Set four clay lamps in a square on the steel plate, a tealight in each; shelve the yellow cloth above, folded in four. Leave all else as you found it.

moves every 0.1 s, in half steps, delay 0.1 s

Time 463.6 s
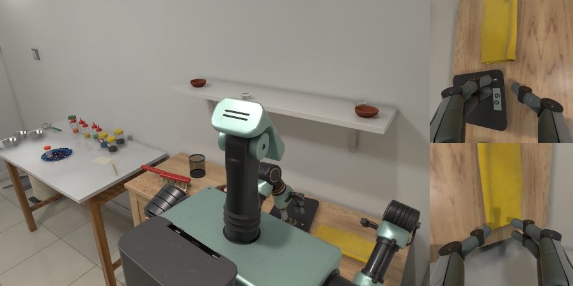C526 R629688438518588544553454571033t500474645i512524646m488524646e575685368 L570688480552585513447543427033t500526646i512475647m488475647e503690426

R501492502 L480494511507496504500
R501492502502500499500 L483494509505498504500
R501494502 L485494508505498504500
R499496502 L488496507
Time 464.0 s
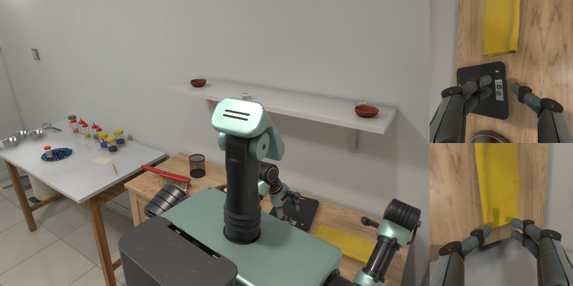C526 R629687439518587545552452571033t500474645i512524646m488524646e575685368 L566687483549585518447546428033t500526646i512475647m488475647e501691427

R499496502 L491498504502498501500
L496498501
hold
hold
hold
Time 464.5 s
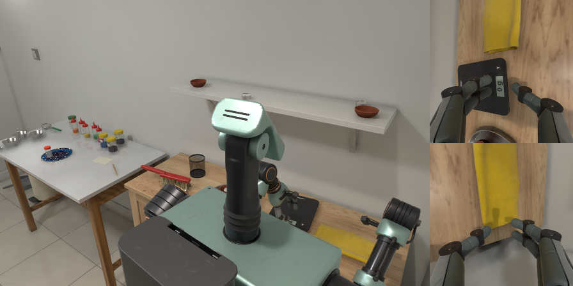C526 R629686440519587546552452571033t500474645i512524646m488524646e575685369 L565687484549585520448546428033t500526646i512475647m488475647e500691428

hold
L501498498
L501498496
hold
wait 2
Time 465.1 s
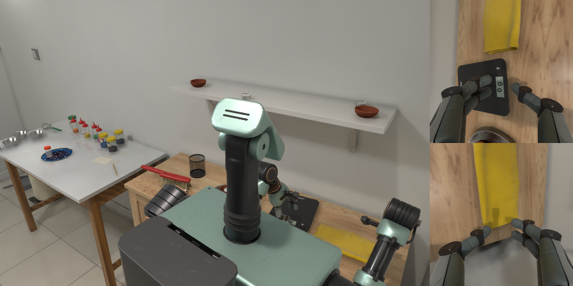C526 R629686440519587546552452571033t500474645i512524646m488524646e575685369 L565687484549585520448546428033t500526646i512475647m488475647e500691428

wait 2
R499500498
Re497494495 Le497492495
Re496488491 L498500499e492486491
Re495484490 Le488482490
R499500498e493484488 Le488484490
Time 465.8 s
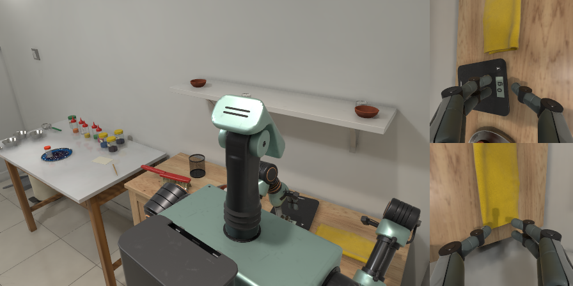C526 R629686440519587546552452571033t500474645i512524646m488524646e575684368 L565687484548585520448546428033t500526646i512475647m488475647e499689427

Re493482488 Le489480488
Re491478487 Le487476486
Re492474485 Le487472486
Re490472485 Le486472485
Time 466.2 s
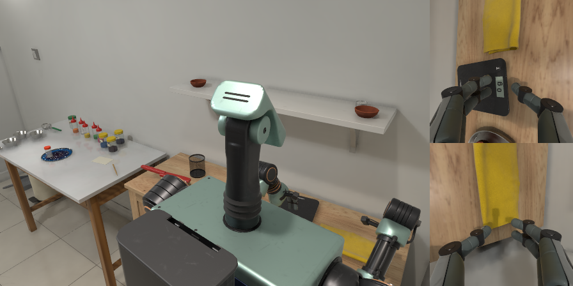C526 R629687440519587546552452571033t500474645i512524646m488524646e573680366 L565687484549585519448546428033t500526646i512475647m488475647e497685425

Re491470483 Le486468485
Re491468483 Le484466483
Re492466483 Le484466485
Re492466483 Le486464485
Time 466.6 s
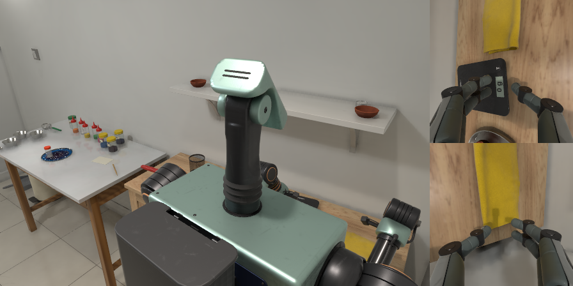C526 R629687440519587545552452571033t500474645i512524646m488524646e571674362 L565687484548585519448546428033t500526646i512475647m488475647e493679421

Re492466485 Le487464486
Re492464485 Le487462486
Re494464486 Le487462488
Re496464486 Le489462488
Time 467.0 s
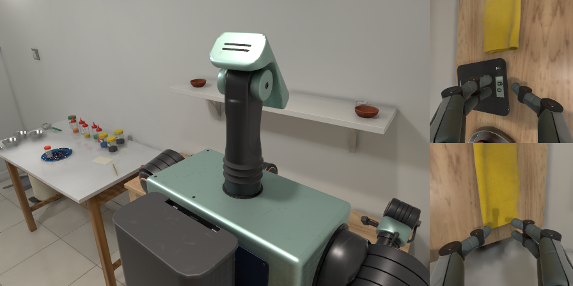C526 R629687440519587545552452571033t500474645i512524646m488524646e569667359 L565687484548585520448546428033t500526646i512475647m488475647e490672418

Re496464486 Le489460488
Re495462488 Le488460490
Re497460489 Le490458491
Re497460489 Le492458491
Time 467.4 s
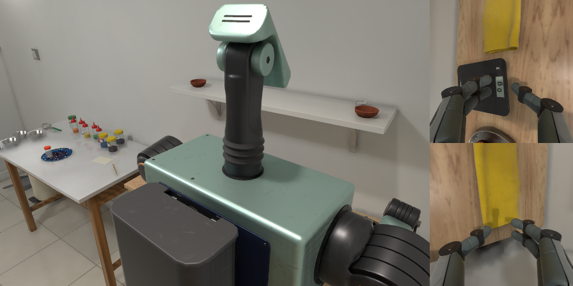C526 R629687440519587545552452571033t500474645i512524646m488524646e568659357 L565687484548585519448546428033t500526646i512475647m488475647e488664416

Re497462489 Le492458493
Re498460491 L499498498e493458494
Re500460492 Le493458494
Re500466494 Le495464494
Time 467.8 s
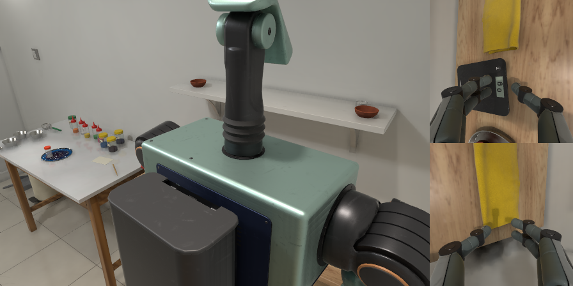C526 R629687440518587545552452571033t500474645i512524646m488524646e568651354 L565687484548585519448546428033t500526646i512475647m488475647e485656414

Re499472496 Le499472498
Re501478496 Le499478498
Re501482498 L499496498e500482500
R499496498
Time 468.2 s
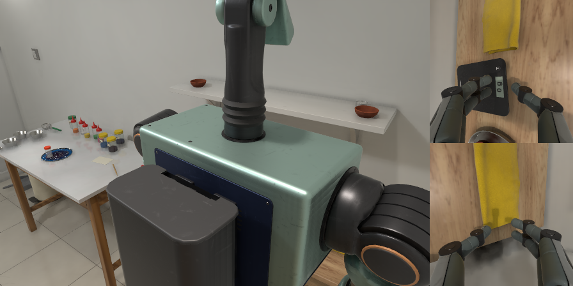C526 R629687440519587545552452571033t500474645i512524646m488524646e567645353 L565687484548585519448546428033t500526646i512475647m488475647e484649414

Re502490501 Le502490501
hold
hold
hold
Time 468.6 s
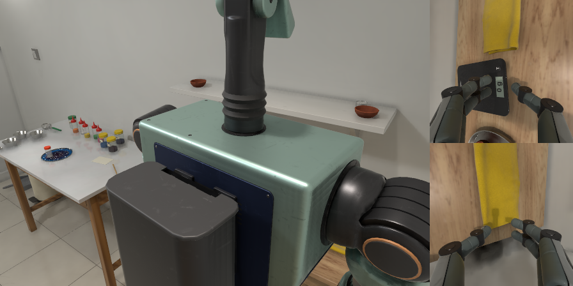C526 R629687440519587545552452571033t500474645i512524646m488524646e567643353 L565687484549585520448546428033t500526646i512475647m488475647e484647413

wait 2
R501496498
R502496494 B500501501
R505496491 B500503501
R505498489 B501504502
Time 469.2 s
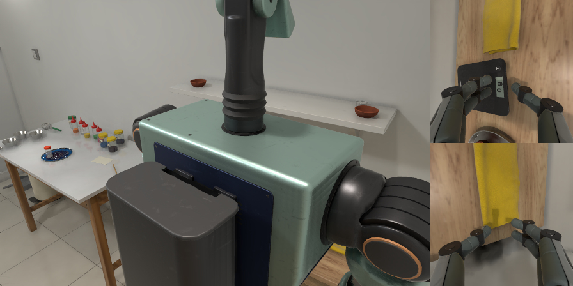C526 R629687440519587546552452571033t500474645i512524646m488524646e568643353 L565687484549585520448546428033t500526646i512475647m488475647e484647413

R508498488500502500500 B501505502
R508498486 B501506503
R512498481 L500498500 B501507503
R513496479501502498500 B501508504
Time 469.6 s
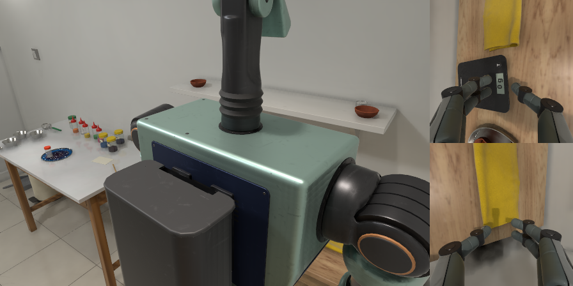C526 R629687440519587545552452571033t500474645i512524646m488524646e568644353 L563687486548585520448546428033t500526646i512475647m488475647e482647415

R516498475 B502509505
R518498474500502500500 B502510505
R519498472500502500500 B502510505
R521498471 B501511506
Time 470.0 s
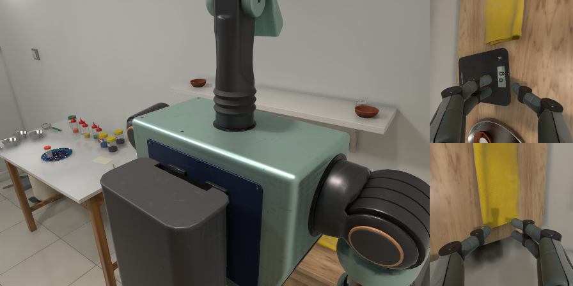C526 R629687439519587546552452571033t500474645i512524646m488524646e568645353 L559687489548585521449546427033t500526646i512475647m488475647e479647417

R522498467500502500500 B502512506
R525496464500504500500 B502514507
R525498464 B503514507
R526498462500502500500 B502515507
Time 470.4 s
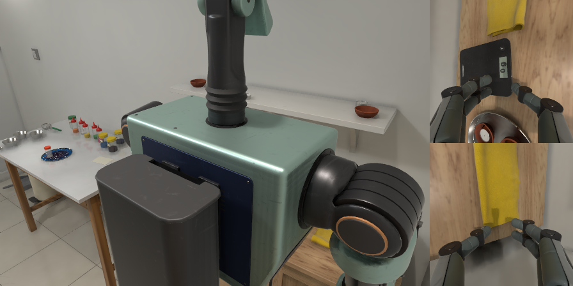C526 R630686439519587546552452571033t500474645i512524646m488524646e568645352 L554686494548585521450546427033t500526646i512475647m488475647e475647421

R526498462500502500500 B503515507
R529498458500504500500 B502516508
R527498458500504500500 B503516508
R529498457500504500500 B502517508
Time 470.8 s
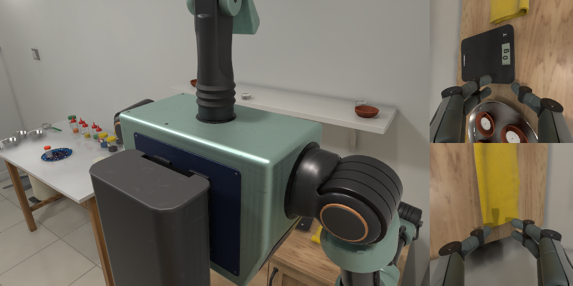C526 R630687439519587546552452571033t500474645i512524646m488524646e569646351 L547687500547585522452546425033t500526646i512475647m488475647e470647425

R532498453 B503517509
R532496455500504500500 B503518509
R530496455 B503518509
R532500453500504500500 B503518509
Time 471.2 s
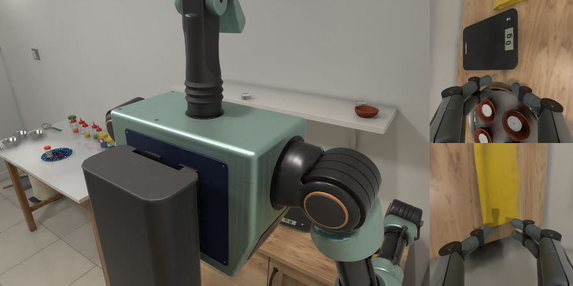C526 R630686439519587546552452571033t500474645i512524646m488524646e571645350 L539687506547585523454546424033t500526646i512475647m488475647e464647430

R532498453 B503518509
R533498451500504500500 B503518509
R533498451500504500500 B503519509
R532498453500504500500 B503518509
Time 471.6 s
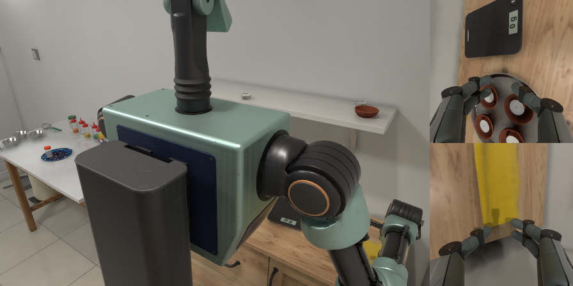C526 R630687439519587546552452571033t500474645i512524646m488524646e572642349 L530687513546585525456546423033t500526646i512475647m488475647e457647435

R532496455501504498500 B503518509
R530498455500504500500 B503517509
R530498455 B503518509
R532498455500504500500 B503518509
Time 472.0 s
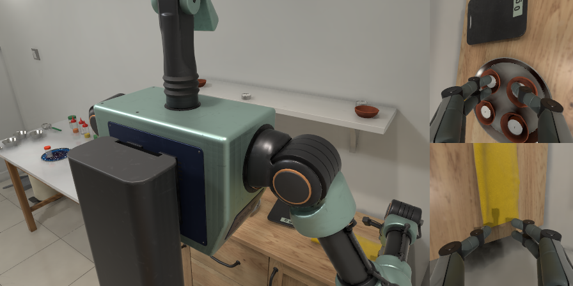C526 R630686439519587546552452571033t500474645i512524646m488524646e573638348 L521687520546585526458546422033t500526646i512475647m488475647e450647439

R529498458 B502517508
R527498458500504500500 B502516508
R527498458 B502515508
R529496458500504500500 B503515508
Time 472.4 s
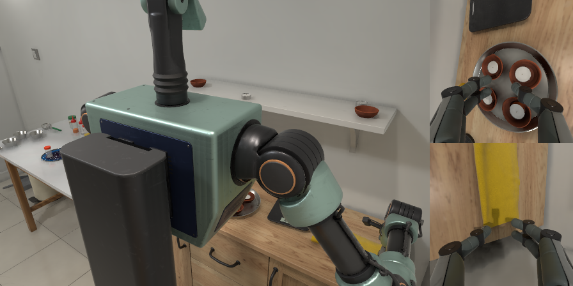C526 R630687439519587546552452571033t500474645i512524646m488524646e574633347 L512687526545585527460546421033t500526646i512475647m488475647e443647444

R526498462 B503515507
R523498465 B503514507
R522498467501502498500 B502513507
R522496469501504498500 B502512506
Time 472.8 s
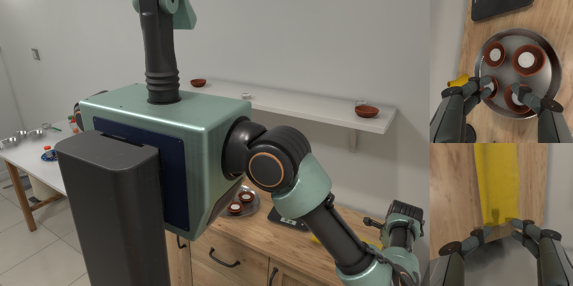C526 R630687439518587546552452571033t500474645i512524646m488524646e574628347 L505687531544585528461546420033t500526646i512475647m488475647e438647447

R520496468 B502512505
R517498470 B502511505
R516498475500502500500 B501510505
R515498477 B501509505
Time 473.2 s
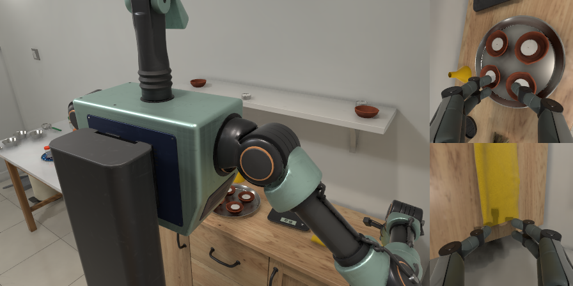C526 R630687438519587546552452571033t500474645i512524646m488524646e574623348 L499686534544585529463546420033t500526646i512475647m488475647e433647450

R513498479500502500500 B501508504
R509496482 B501507504
R511496484 B501506503
R508498486 B501505502
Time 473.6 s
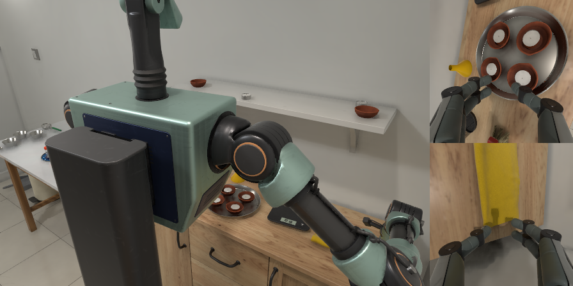C526 R630687439519587546552452571033t500474645i512524646m488524646e574620349 L494687537543585529464546419033t500526646i512475647m488475647e430647452

R505498489500502500500 B501504502
R502498492
B500501501
R499498498
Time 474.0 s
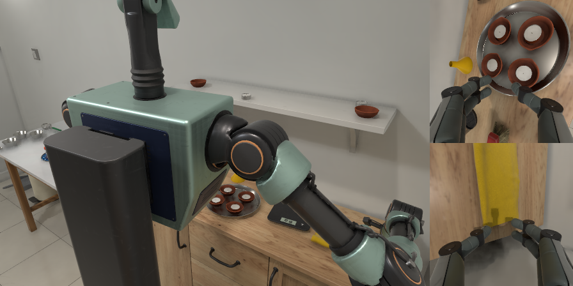C526 R630687439519587546552452571033t500474645i512524646m488524646e574619350 L492687538543585529464546419033t500526646i512475647m488475647e428647453

hold
hold
hold
R495496503499496498500t500494500i500507500m500507500 L491496495t500506500i500494500m500494500
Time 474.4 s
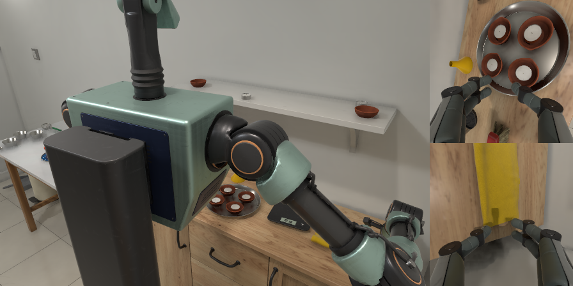C526 R630687439519587546552452571033t500474645i512524646m488524646e574619350 L492687538543585529464546419033t500526646i512475647m488475647e428647453

R494496505495492496500t500488500i500513500m500513500 L486492492t500514500i500486500m500486500
R491496508492486493500i500512500m500512500 L479488486502498501500t500522500i500478500m500478500
R491496510490482493500 L476486483t500526500i500474500m500474500
R487496515488478492500 L469486476502498501500t500526500i500472500m500472500
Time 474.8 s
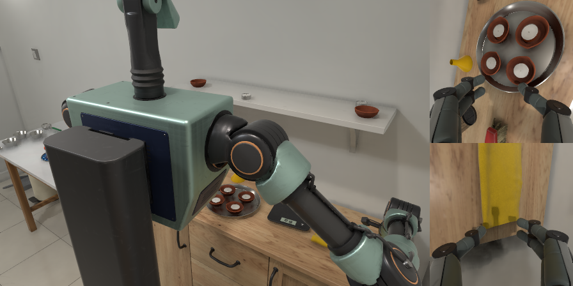C526 R630687440518588543545453576054t500464645i512535647m488535647e573620351 L490685536543585530465547419064t500541646i512460647m488460647e426648451

R485498516486474492500 L464486473502498501500t500528499i500476500m500474499
R484498520484470489500 L459488469501498502500t500522499i500482500m500479499
R484496518483470489500 L457488471501498502500t500513499i500486499m500487499
R486496519484470491500 L454490472504496501500t500505500i500492499
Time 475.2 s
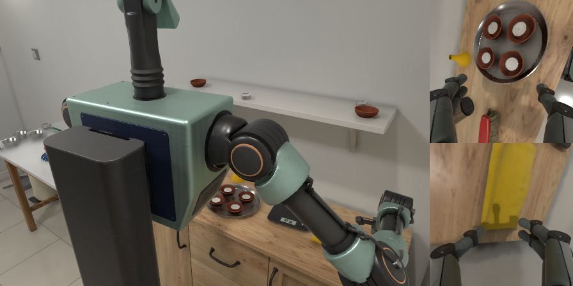C526 R627687443516591538527459587058t500462645i512537646m488537646e572624357 L483683531541585532465547419125t500573645i512432647m488430647e421649445

R486496521484468491500 L452494471504496501500
R486498521483468493500 L452498471504496501500
R485496523483468493500 L452500473504496501500
R487498523485468494500 L449504475504496501500
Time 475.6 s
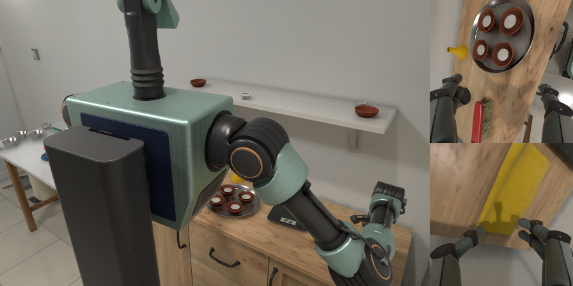C526 R625687447514594530504469595058t500462645i512537646m488537646e570629365 L473682525540585536467549419126t500575646i512426646m488426646e412649439

R487500523485468495500 L447506476504496501500
R485502523485468495500 L445510475506494502500
R484502525487468496500 L445512475506494502500
R485502523487466496500 L445512473506494502500
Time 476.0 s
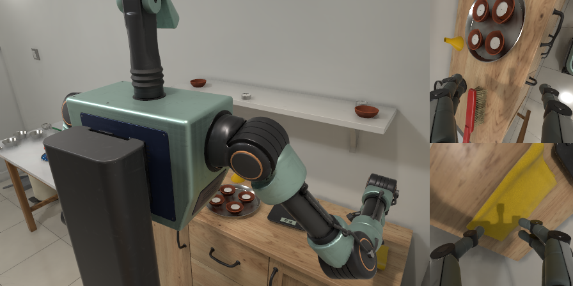C526 R622687452511597523481479596058t500462645i512537646m488537646e568632375 L463683521537584540469552420126t500575646i512426646m488426646e399648433

R487502523486466498500 L445512475504496501500
R487504523486468498500 L445512473504496501500
R489506524488468499500 L444514471506496502500
R488508519487466500500 L445514467506494502500
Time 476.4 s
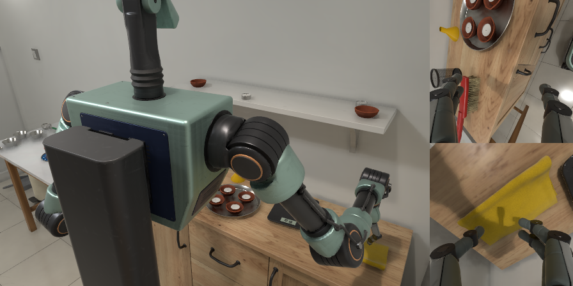C526 R620689457508598516459489590058t500462645i512537646m488537646e566633385 L452686516535583544471554421126t500575646i512426646m488426646e385643428

R489508516487466500500 L443516467506494502500
R492508514487466500500 L444518469504496501500
R494510515489468501500 L444522471504498501500
R494510515491472502500 L449520475504498501500
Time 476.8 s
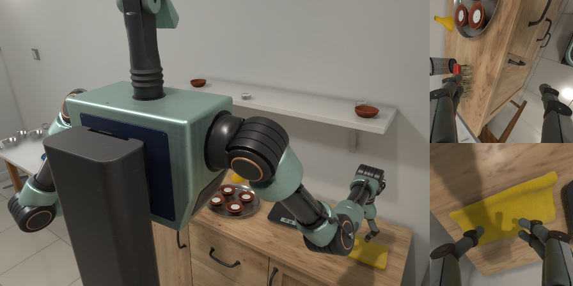C526 R618691460504600508438496578058t500462645i512537646m488537646e565633394 L440690509533582547473556422126t500575646i512426646m488426646e370634423

R494510513491476502500 L455518476503496503500
R495508509493478502500 L461518478
R496506507493480502500 L466516480502498501500
R497506503496484501500 L472514481502498501500
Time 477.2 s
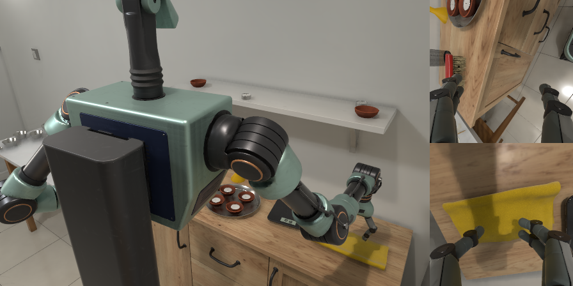C526 R617693463501600503426499567058t500462645i512537646m488537646e564631401 L432694505531581549474557422126t500575646i512426646m488426646e360625422

R496504505498486501500 L477510485
R498504501498490501500 L483508489502498501500
R499502502498492501500 L486506492
hold
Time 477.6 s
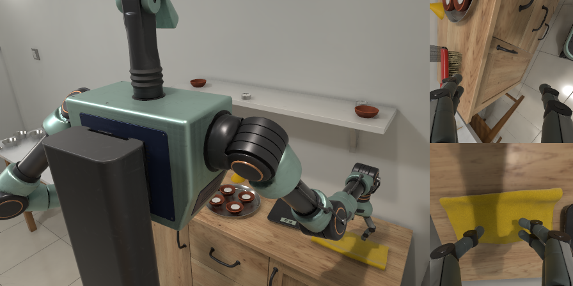C526 R617694464500600501420499560058t500462645i512537646m488537646e564630404 L427696503530581551475558423126t500575646i512426646m488426646e357621421

L497500497
L499498498
hold
R499500498
R497510497
R497522497
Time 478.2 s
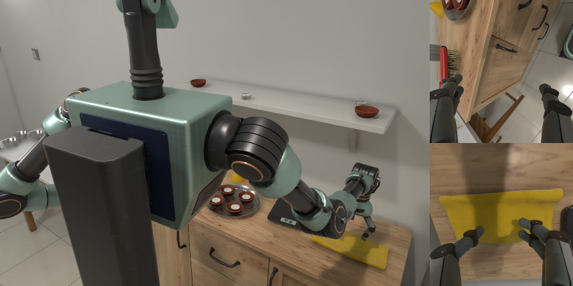C526 R617694464500600501419499559058t500462645i512537646m488537646e564630405 L427696502530581551475558423126t500575646i512426646m488426646e356620421

R496532499
R498536499
R498534499501500498500
R499528498
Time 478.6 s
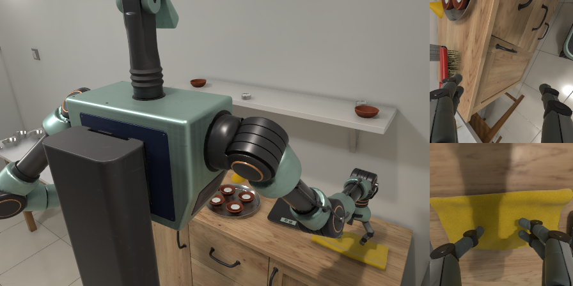C526 R617701464500600500419499559058t500462645i512537646m488537646e564630407 L427696502530581551475558423126t500575646i512426646m488426646e356620421

R499520498
R499512498
R499504498
hold
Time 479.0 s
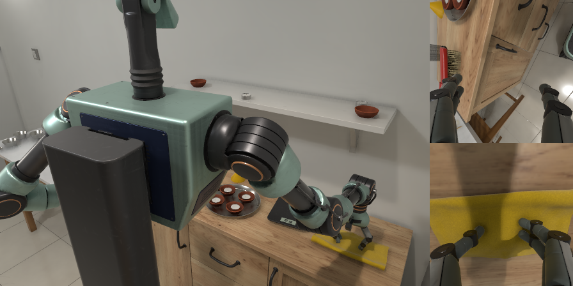C526 R616705464500600501419500559058t500462645i512537646m488537646e563630408 L427696502530581551475558423126t500575646i512426646m488426646e356620421

hold
R501502498t500504500i500496500m500496500
Rt500505500i500495500m500495500
R499502498
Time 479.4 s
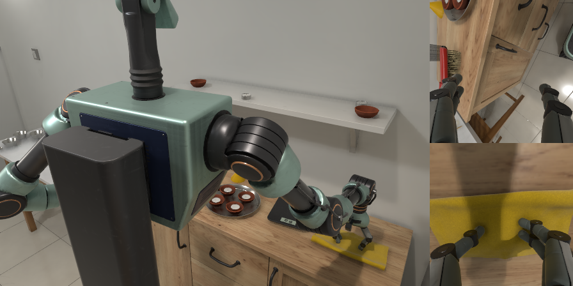C526 R617705464500600501419500559056t500463645i512536646m488536646e563630408 L427696502530581551475558423126t500575646i512426646m488426646e356620421

Rt500505500i500495500m500495500
Rt500505500i500495500m500495500
Rm500495500
Rt500505500i500495500m500495500
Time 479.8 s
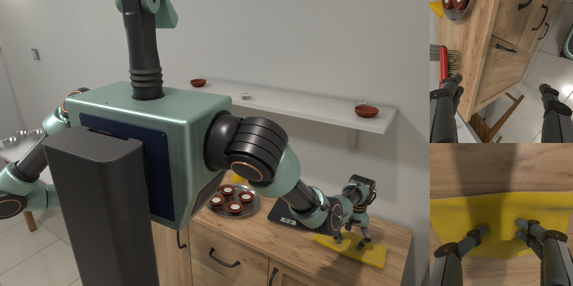C526 R616705464500600501419500559046t500468645i512532646m488532646e563630408 L427696502530581551475558423126t500575646i512426646m488426646e356620421

Rt500505500i500495500m500495500
Ri500495500m500495500
Rt500505500i500495500m500495500
Rt500505500i500495500m500495500
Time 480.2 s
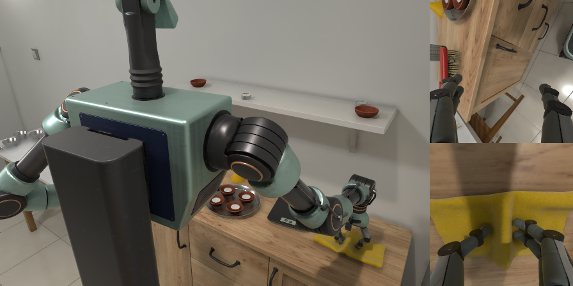C526 R616705464500600501419500559037t500473645i512527646m488527646e563630408 L427696502530581551475558423126t500575646i512426646m488426646e356620421

Ri500495500m500495500
Rt500505500i500495500m500495500
Rt500505500i500495500m500495500
Rt500505500i500496500m500495500
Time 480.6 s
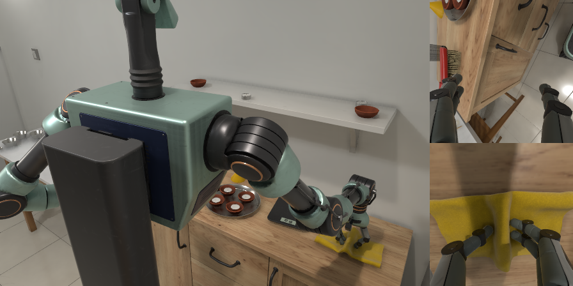C526 R616705464500600501419500559028t500478645i512522646m488523646e563630408 L427696502530581551475558423126t500575646i512426646m488426646e356620421

Rt500505500i500496500m500495500
Rt500505500i500496500m500495500
Rt500505500i500496500m500495500
Rt500505500i500496500m500495500
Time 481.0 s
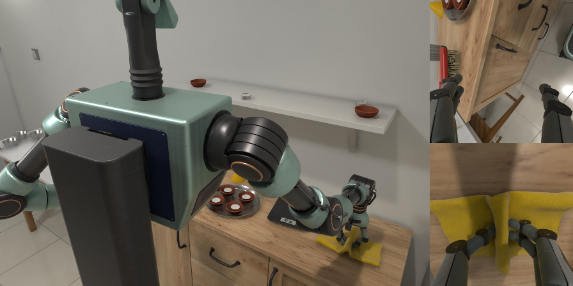C526 R616705464500600501419500559018t500483646i512518646m488518646e563630408 L427696502530581551475558423126t500575646i512426646m488426646e356620421

Rt500505500i500496500m500495500
Rt500505500i500496500m500495500
Rt500506500i500496500m500495500
Rt500506499i500495500m500494500
Rt500502499i500495500
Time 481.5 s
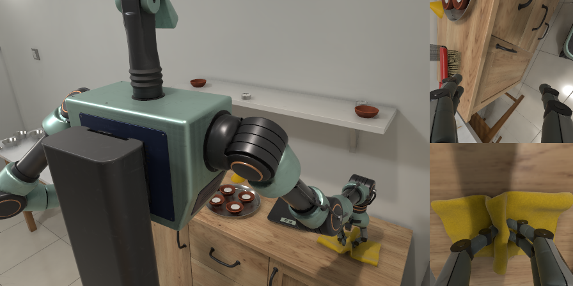C526 R617705464501600501419500559010t500487647i512515647m488514647e563630408 L427696502530581551475558423126t500575646i512426646m488426646e356620421

Ri500494500m500493499
Ri500494500m500498499
R499500496i500493499
R501492496i500492499
R502484494t500507497i500494497m500494498
R500476494t500515494i500490495m500488496
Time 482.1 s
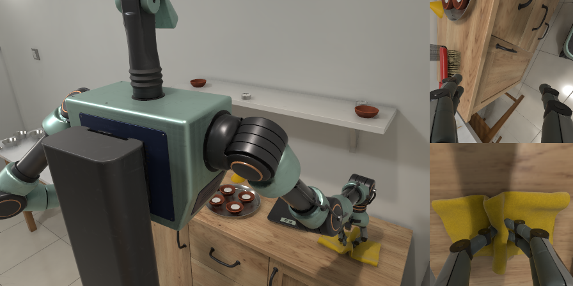C526 R616705464500600501419500559010t500485647i512511648m488513647e563630407 L427696502530581551475558423126t500575646i512426646m488426646e356620421

R499468496t500522489i500485492m500482493
R499462496t500524488i500483492m500482492
R499456496
R497454495
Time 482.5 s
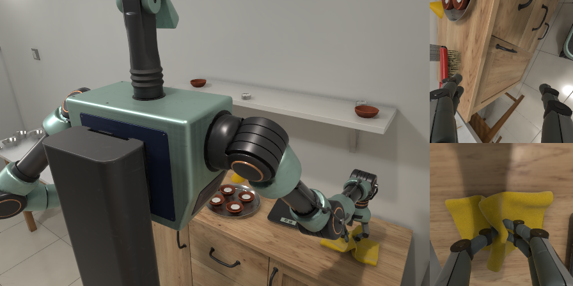C526 R617699463501600501419500559005t500488646i512509646m488509646e563631405 L427696502530581551475558423126t500575646i512426646m488426646e356620421

R495450494
R492450491502500499500
R491452487505500497500
R490454485507502496500
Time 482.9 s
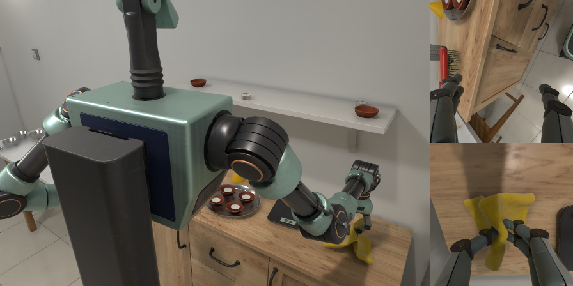C526 R616690463501600501419500559004t500488646i512509646m488509646e564632401 L427696502530581551475558423126t500575646i512426646m488426646e356620421

R491456487507502496500
R491460487506502495500
R490466491505502497500
R491470489505502497500
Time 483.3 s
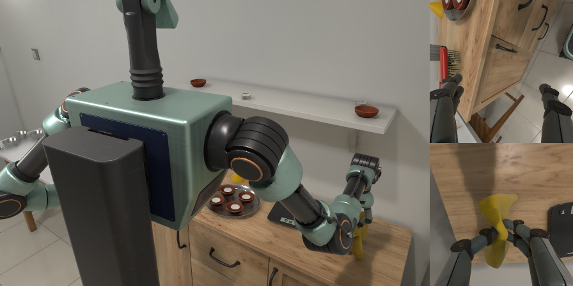C526 R614681460504600506420500560004t500488646i512509646m488509646e565633394 L427696502530581551475558423126t500575646i512426646m488426646e356620421

R493472490507504496500
R493474490506504495500
R492476491505504497500
R492480493504502499500
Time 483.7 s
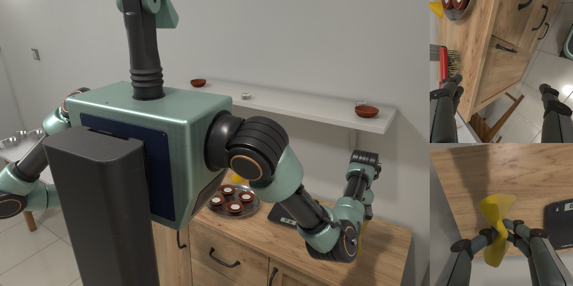C526 R613675458507599510421500562004t500488646i512509646m488509646e565634388 L427696502530581551475558423126t500575646i512426646m488426646e356620421

R492486491504502499500
R493490494502502499500
R495494494502502499500
hold
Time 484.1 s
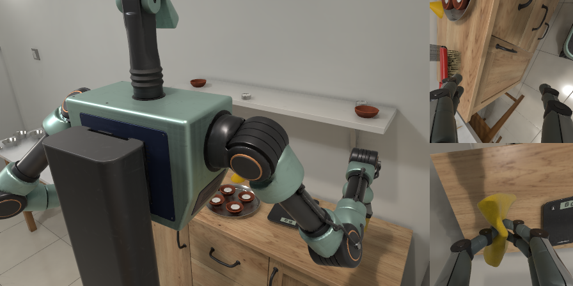C526 R611673457509599512422499563004t500488646i512509646m488509646e566634385 L427696502530581551475558423126t500575646i512426646m488426646e356620421

hold
hold
hold
hold
